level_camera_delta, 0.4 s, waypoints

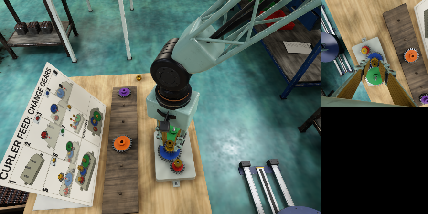R 30 620 338, 0 100 0, -90 0 44, 37. Base. Camera 719, 0 78 62, 100 1 0

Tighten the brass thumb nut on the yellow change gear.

R500500500500424500500
